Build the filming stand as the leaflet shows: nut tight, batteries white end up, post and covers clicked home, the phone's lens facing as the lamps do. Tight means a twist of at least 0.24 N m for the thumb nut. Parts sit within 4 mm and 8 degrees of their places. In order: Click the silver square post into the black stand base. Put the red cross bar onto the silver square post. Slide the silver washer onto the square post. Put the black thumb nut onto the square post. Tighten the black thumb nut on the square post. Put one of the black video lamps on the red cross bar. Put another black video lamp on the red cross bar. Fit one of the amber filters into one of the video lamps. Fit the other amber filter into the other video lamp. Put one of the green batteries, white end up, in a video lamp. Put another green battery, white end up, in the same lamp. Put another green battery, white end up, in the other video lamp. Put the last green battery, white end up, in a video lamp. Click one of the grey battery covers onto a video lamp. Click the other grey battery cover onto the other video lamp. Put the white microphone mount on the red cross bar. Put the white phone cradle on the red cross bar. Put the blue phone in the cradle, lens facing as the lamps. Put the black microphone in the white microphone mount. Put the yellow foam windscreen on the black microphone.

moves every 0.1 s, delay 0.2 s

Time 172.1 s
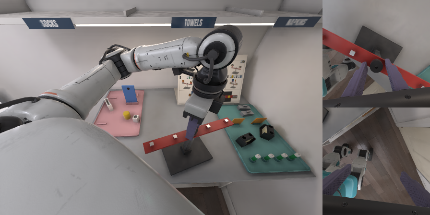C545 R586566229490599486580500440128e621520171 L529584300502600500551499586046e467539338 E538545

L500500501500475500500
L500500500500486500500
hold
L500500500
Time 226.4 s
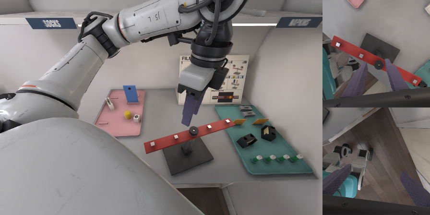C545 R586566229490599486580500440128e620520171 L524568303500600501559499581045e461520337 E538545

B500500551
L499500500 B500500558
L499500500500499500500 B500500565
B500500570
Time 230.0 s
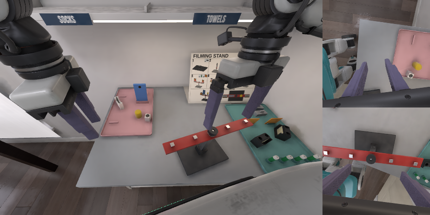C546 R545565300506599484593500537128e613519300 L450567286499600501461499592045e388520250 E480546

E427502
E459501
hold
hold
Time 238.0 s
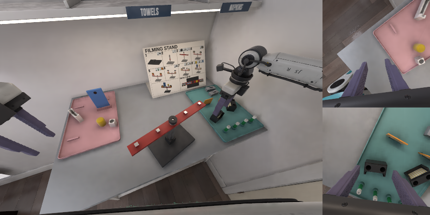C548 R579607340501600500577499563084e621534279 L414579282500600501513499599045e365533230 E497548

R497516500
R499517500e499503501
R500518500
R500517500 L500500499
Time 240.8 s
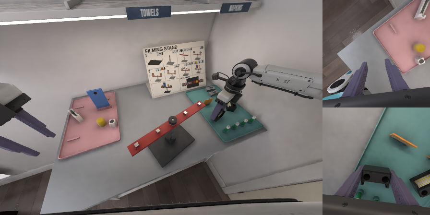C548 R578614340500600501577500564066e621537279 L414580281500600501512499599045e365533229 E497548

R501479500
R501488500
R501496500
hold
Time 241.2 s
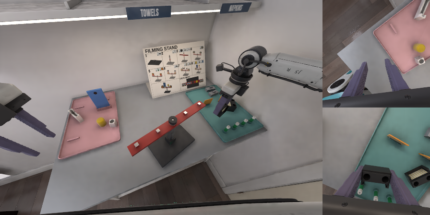C548 R578606340500600501577500564066e621534279 L414580281500600501512499599045e365533229 E497548

R500500500
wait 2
R499489500
R499477500
R498471500
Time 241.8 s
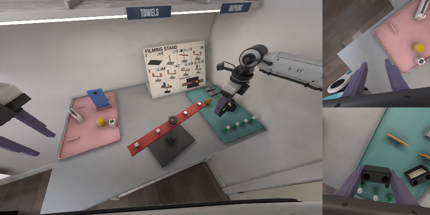C548 R578606339500600500577500564066e621534279 L414580281500600501512499599045e365533229 E497548

R497470499e498486500
R494470498
R493471497
R492474497
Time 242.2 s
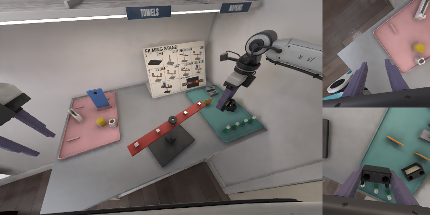C548 R577591339500600501577500564066e620527279 L414579281500600501512499599045e365533230 E497548

R489476496
R483477493
R477478490
R472480487
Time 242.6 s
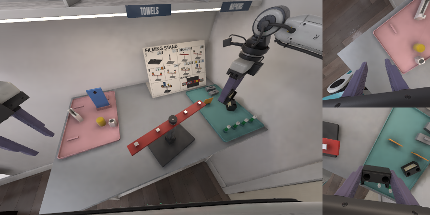C548 R573581338500600501577500564066e619524279 L414579281500600501512499599045e365533230 E497548

R468482485
R466489484
R466495483
R467498483500501500500
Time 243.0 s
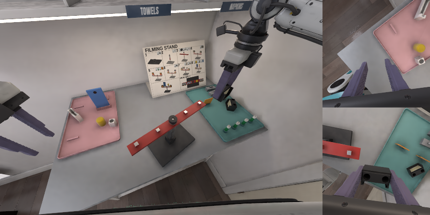C548 R561572332500600501577499564066e615520282 L414579281500600501512499599045e365533230 E497548

R468498482e488491508
R466498481
R464498481500501501500
R463499480
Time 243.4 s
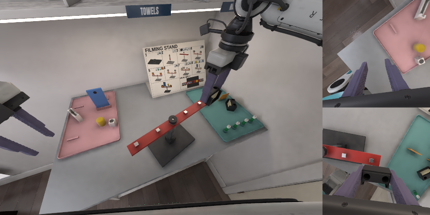C548 R547571325501600501577499563066e609517286 L414579281500600501512499599045e365533230 E497548

R463499479
R463499479499501500500
R463498479
R463499479500501501500
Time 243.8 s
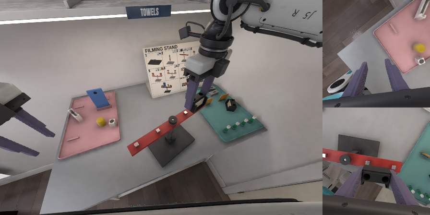C548 R531571316500600501578499563066e601514291 L414579281500600501512499599045e365533230 E497548

R464500478e473490507
R467500478
R469499479500501500500
R470498480
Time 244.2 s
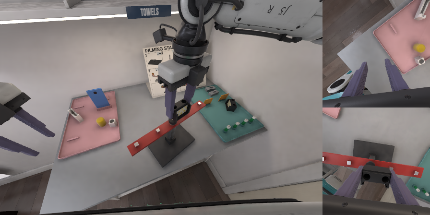C548 R514570306500600501579499561066e588510296 L414579281500600501513499599045e365533230 E497548

R470498480
R470499479
R471501479
R474505479
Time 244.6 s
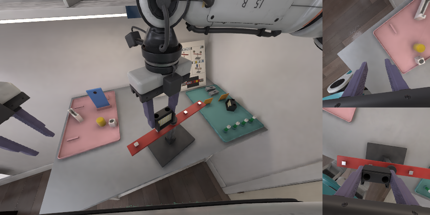C548 R501569297501600501580499560066e576507298 L414579281500600501512499599045e365533230 E497548

R476507479
R478508482
R481509486
R485512491
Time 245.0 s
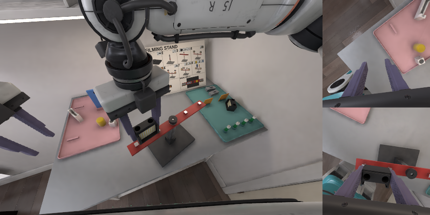C548 R489571288501600501580499561066e563505298 L414579281500600501512499599045e365533230 E497548

R490513495
R495508498500501501500
R498502499
hold
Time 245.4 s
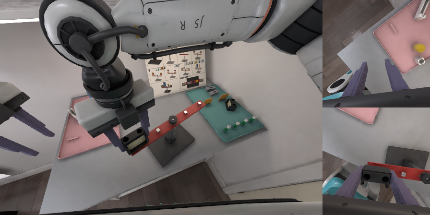C548 R482576283501600501580499561066e556507299 L414579281500600501513499599045e365533230 E497548

hold
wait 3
R502500500
R503500500
R502501500500499500500
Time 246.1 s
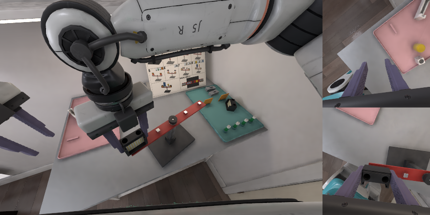C548 R482577283500600501580500560066e556507299 L414579281500600501512499599045e365533230 E497548

R501501500
R501501500
hold
hold
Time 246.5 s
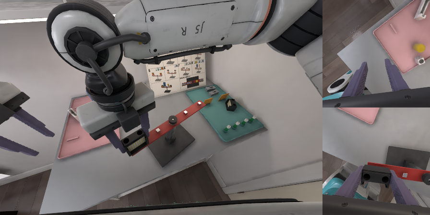C548 R483577283500600501580500561066e557507299 L414579281500600501512499599045e365533230 E497548

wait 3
R500502500
R500503500
R500504500
R500504500
hold
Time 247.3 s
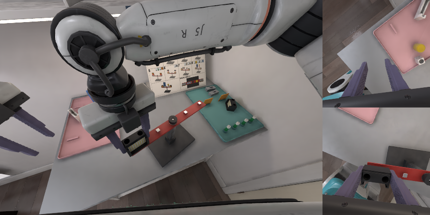C548 R483578283500600501580500561066e557507299 L414579281500600501512499599045e365533230 E497548

hold
R500501500
R500502500
R500503500
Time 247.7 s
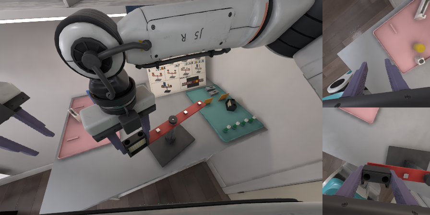C548 R483579283500600501580500561066e557508299 L414579281500600501512499599045e365533230 E497548

R500503500
R500503500
R500503500
R500504500
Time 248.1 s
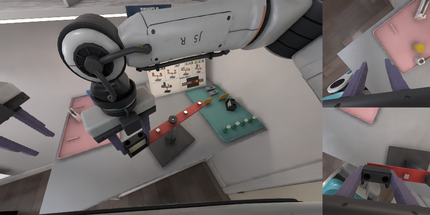C548 R483580283500600501580500561066e556508299 L414579281500600501512499599045e365533230 E497548

R500504500
hold
hold
R500503500
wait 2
R499503500
hold
R500503501
hold
R501503501
hold
R502503500
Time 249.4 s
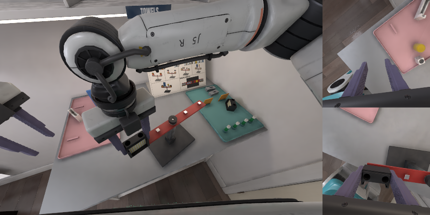C548 R483581283500600501580500561066e556509300 L414579281500600501512499599045e365533230 E497548

R502503499
R501503499
hold
R501503498
R500503498
R499503498
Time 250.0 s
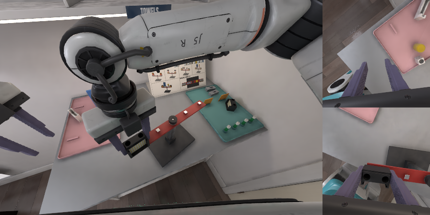C548 R483581283500600501580500560066e557509300 L414579281500600501512499599045e365533230 E497548

R499503499
R498503499
R498503500
R498503501
R497503502
hold
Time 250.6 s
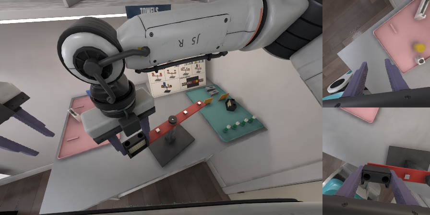C548 R482581283500600501580500561066e556509300 L414579281500600501512499599045e365533230 E497548

R498503502
R499503503
R499503504
R500503504
R501503504
R502503504
R502503505
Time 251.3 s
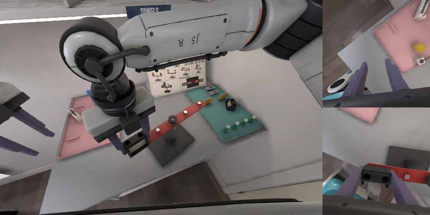C548 R483581283500600500580500561066e556509300 L414579281500600501512499599045e365533230 E497548

R503503504
R504503503
R504503502
hold
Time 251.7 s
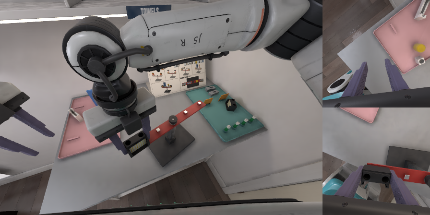C548 R483581283500600500580500561066e557509300 L414579281500600501512499599045e365533230 E497548

R505503501
R505504500
hold
R504503499
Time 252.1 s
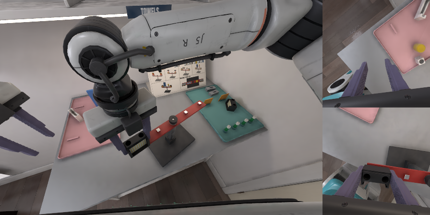C548 R483581283499600501580500561066e558509300 L414579281500600501512499599045e366533230 E497548

R504503498
R504504498
R502504497
R501503497
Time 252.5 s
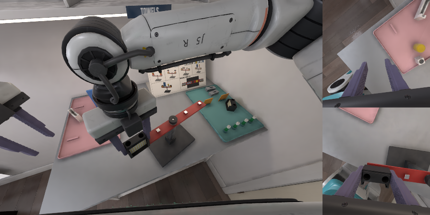C548 R483581283499600501580500561066e557508300 L414579281500600501512499599045e365533230 E497548

hold
R500503497
R499504497
R498503497
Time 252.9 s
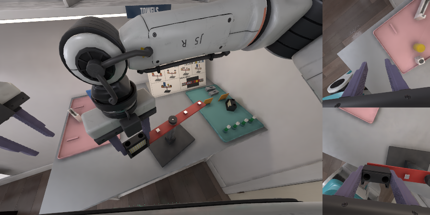C548 R483581282499600501580500560066e557508299 L414579281500600501512499599045e365533230 E497548

R497503497
R497503498
R496503499
R495503500
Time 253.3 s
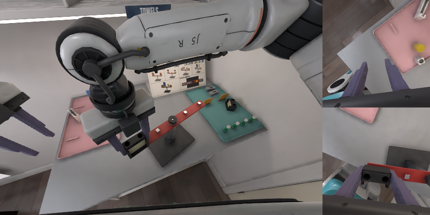C548 R482581282500600501580499560066e555509299 L414579281500600501512499599045e365533230 E497548

hold
R494503501
R495503502
R497503502
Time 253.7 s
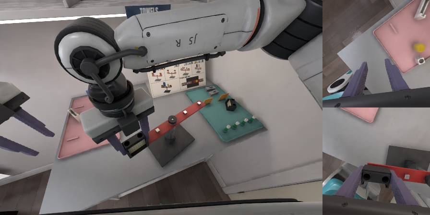C548 R482581283501600501580499560066e555509300 L414579281500600501512499599045e365533230 E497548

R499503502
R500502501500501501500
R501502501
R502503500500501500500
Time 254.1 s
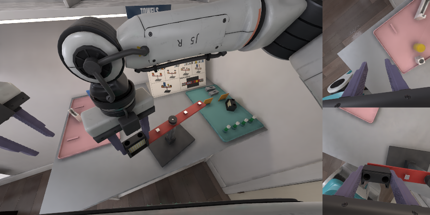C548 R482581283500600500580500560066e556509300 L414579281500600501513499599045e365533230 E497548

hold
R502503500
hold
R502503501
hold
R503503501
